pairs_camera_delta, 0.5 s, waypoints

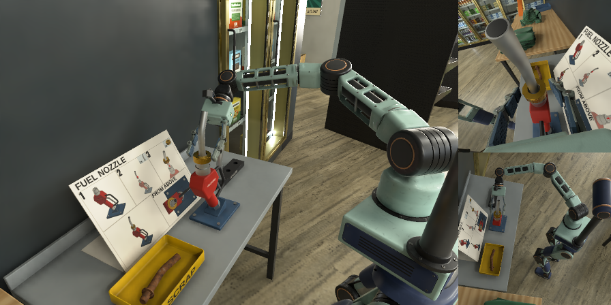R -82 -1 926, -29 87 -40, -94 -17 30, 72. Camera 720, 0 -88 -47

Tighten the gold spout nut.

position x=+2 y=+1 z=-3 rotation rx=+0.1 ry=+18.2 rz=+9.6 grip=-33
